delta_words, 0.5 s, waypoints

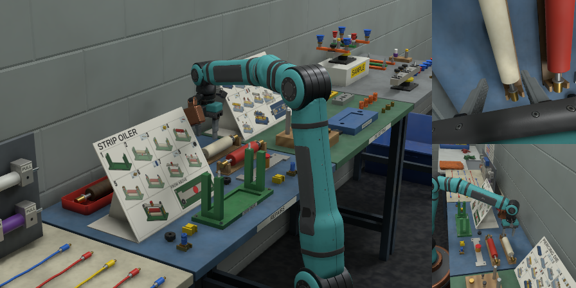R -30 806 2338, 2 100 -1, 84 -2 -54, 58. Base. Camera 1724, 0 34 94, 100 0 0

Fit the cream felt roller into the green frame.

R right 52 away 64 tipleft 1 B500500500
